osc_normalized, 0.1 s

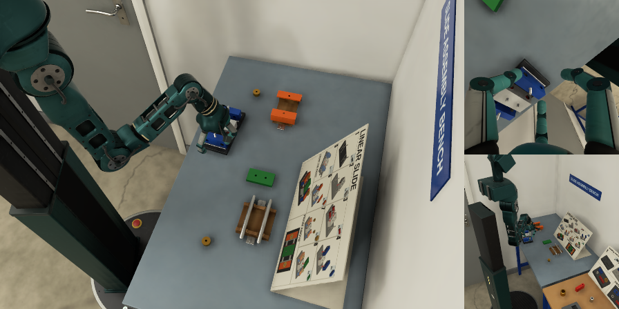R 355 163 85, -13 0 -99, -99 4 13, 75, tips 0 -46 153, 39 23 153, -39 23 153. Base. Camera 484 -565 1128, -5 54 -84, 100 0 -6

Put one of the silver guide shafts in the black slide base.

[0.021, -0.072, 0.006, -0.015, -0.009, -0.113, -0.02, 0.000, 0.000, 0.000, 0.000, 0.000, 0.000, 0.000, 0.000, 0.000, 0.000, 0.000, 0.000]
